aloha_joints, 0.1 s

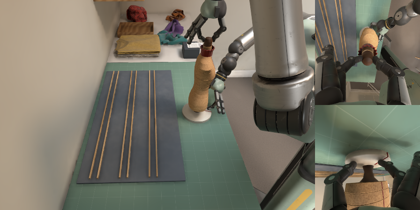R joints 87 63 -123 128 -25 -6 -28, 392 -119 833, 13 61 -78, -98 21 1, 52, tips 0 -36 145, 23 103 129, 0 34 147, -23 101 131. L joints 158 -1 -120 100 -42 61 -122, 407 -68 1208, 1 0 -100, -79 -61 0, 20, tips 0 19 143, 23 -85 142, 0 -18 144, -23 -78 145. Torso joints 722. Base. Camera 85 694 1575, 45 -59 -67, -80 -60 0
[2.750, -0.015, -2.095, 1.743, -0.728, 1.056, -2.131, 0.16, 0.000, 0.019, 0.143, 0.023, -0.085, 0.142, 0.000, -0.018, 0.144, -0.023, -0.078, 0.145, 1.519, 1.104, -2.145, 2.226, -0.432, -0.103, -0.481, 0.41, 0.000, -0.036, 0.145, 0.023, 0.103, 0.129, 0.000, 0.034, 0.147, -0.023, 0.101, 0.131, 0.722, 0.000, 0.000, 0.000]

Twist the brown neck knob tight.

[2.736, -0.017, -2.099, 1.762, -0.724, 1.039, -2.129, 0.06, 0.000, 0.018, 0.143, 0.023, -0.085, 0.143, 0.000, -0.017, 0.144, -0.023, -0.078, 0.145, 1.515, 1.097, -2.148, 2.220, -0.433, -0.107, -0.479, 0.41, 0.000, -0.035, 0.145, 0.023, 0.103, 0.128, 0.000, 0.035, 0.147, -0.023, 0.104, 0.129, 0.720, 0.000, 0.000, 0.000]
